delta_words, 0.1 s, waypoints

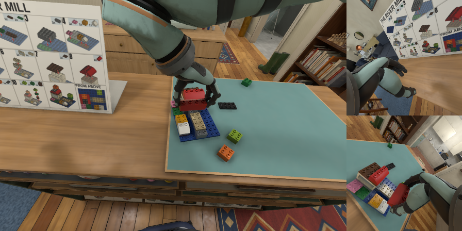R 56 211 219, -1 100 1, 99 1 15, 59, tips 13 5 104, 18 76 106, 3 77 105. L -356 195 138, 0 100 0, 74 0 -67, 44, tips 12 -11 104, 18 -67 105, 3 -67 105. Base. Head -9 32. Camera 346, 4 77 64, 100 -5 0

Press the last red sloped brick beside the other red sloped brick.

R right 11 down 1 away 78 cw 2 tipright 1 close 15t501513499i500492500m500495500 L right 1 up 1 tipaway 0 open 1t500500500i500500500m500500500 B500501500 E501498
